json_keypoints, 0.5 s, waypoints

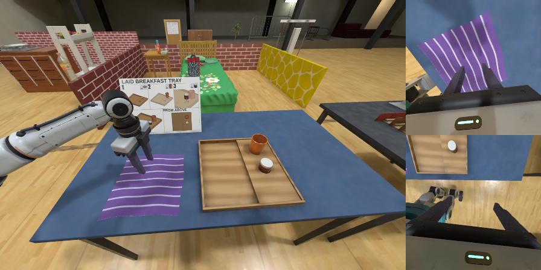R 287 -389 361, 0 0 -100, 0 -100 0, 128. L 457 247 80, 0 0 -100, 99 -14 0, 52. Base. Camera 154 6 512, 75 5 -66, 7 -100 0
{"right": {"points": [287.8, -389.3, 480.9, 287.4, -315.4, 360.8, 287.4, -463.4, 361.0]}, "left": {"points": [456.5, 247.0, 200.5, 492.7, 242.0, 80.6, 420.9, 252.0, 80.3]}, "base": [0.0, 0.0, 0.000]}

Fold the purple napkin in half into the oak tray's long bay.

{"right": {"points": [286.7, -389.7, 480.8, 286.7, -315.7, 360.8, 286.7, -463.7, 360.8]}, "left": {"points": [456.3, 246.7, 200.7, 492.5, 241.9, 80.8, 420.7, 251.8, 80.6]}, "base": [29.3, 2.5, 0.168]}
